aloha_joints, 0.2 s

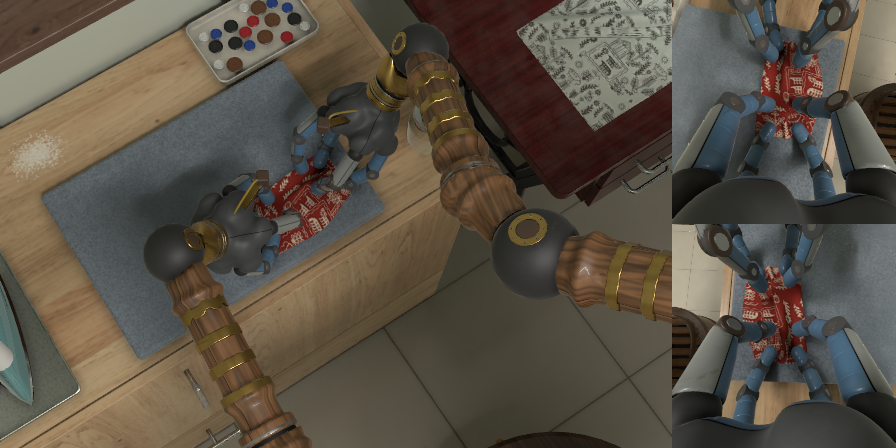R joints -39 64 101 55 -39 -85 13, 778 54 52, -2 61 -79, 73 -53 -43, 39, tips 0 -29 179, 29 0 179, 0 29 178, -29 0 179. L joints 34 28 -39 74 53 -83 63, 757 165 51, 15 -60 -79, -55 -71 43, 41, tips 0 30 179, 30 0 179, 1 -30 178, -30 0 178. Torso joints 474. Camera 227 424 1713, 26 -19 -94, -55 -84 2
[0.585, 0.491, -0.688, 1.293, 0.932, -1.454, 1.105, 0.21, 0.000, 0.030, 0.179, 0.030, 0.000, 0.179, 0.001, -0.030, 0.178, -0.030, 0.000, 0.178, -0.688, 1.119, 1.758, 0.963, -0.677, -1.488, 0.220, 0.20, 0.000, -0.029, 0.179, 0.029, 0.000, 0.179, 0.000, 0.029, 0.178, -0.029, 0.000, 0.179, 0.474]

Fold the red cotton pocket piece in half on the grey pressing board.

[0.586, 0.486, -0.689, 1.302, 0.929, -1.458, 1.110, 0.26, 0.000, 0.034, 0.179, 0.034, 0.000, 0.179, 0.000, -0.038, 0.179, -0.040, 0.000, 0.179, -0.698, 1.119, 1.760, 0.973, -0.676, -1.491, 0.220, 0.23, 0.000, -0.034, 0.179, 0.034, 0.000, 0.179, 0.000, 0.034, 0.179, -0.034, 0.000, 0.179, 0.474]
